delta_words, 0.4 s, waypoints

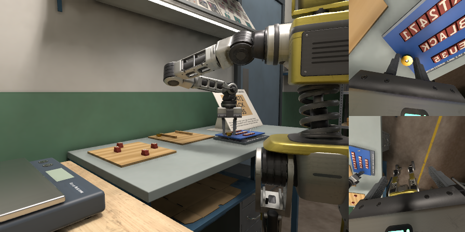R 684 -147 939, 0 100 0, 93 0 -38, 110. L 261 181 1040, 0 100 0, 99 0 -15, 37. Base. Camera 227, 0 9 100, 100 2 0

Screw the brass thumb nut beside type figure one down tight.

R right 0 L right 0 ccw 54 B500500500
